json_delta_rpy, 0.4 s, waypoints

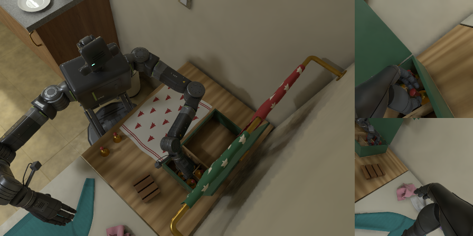R 520 -381 1062, 0 0 -100, 85 52 0, 96, tips 15 -12 123, 21 106 124, 4 106 125, -13 107 122, -28 104 102. L 638 129 843, 5 1 -100, -96 -27 -5, 17, tips 15 -31 124, 24 -63 125, 6 -64 125, -10 -40 62, -22 -40 56. Base. Camera 784 -97 2052, -32 28 -91, 54 84 7

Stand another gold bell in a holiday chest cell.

{"right": {"position": {"x": 0.2, "y": 0.1, "z": -0.1}, "rotation": {"roll": 0.1, "pitch": -0.1, "yaw": 0.0}, "thumb": {"thumb_x": -0.1, "thumb_y": 0.1, "thumb_z": 0.0}, "index": {"index_x": 0.0, "index_y": -0.1, "index_z": 0.0}, "middle": {"middle_x": 0.0, "middle_y": -0.1, "middle_z": 0.0}, "ring": {"ring_x": 0.0, "ring_y": -0.1, "ring_z": 0.0}, "little": {"little_x": 0.0, "little_y": -0.1, "little_z": 0.1}}, "left": {"position": {"x": -0.1, "y": 0.0, "z": 2.5}, "thumb": {"thumb_x": 0.1, "thumb_y": 0.6, "thumb_z": 0.0}, "index": {"index_x": -0.1, "index_y": -0.2, "index_z": 0.4}, "middle": {"middle_x": 0.0, "middle_y": 0.2, "middle_z": 0.4}, "ring": {"ring_x": 0.0, "ring_y": -0.5, "ring_z": 3.4}, "little": {"little_x": 0.6, "little_y": 0.0, "little_z": 2.1}}}
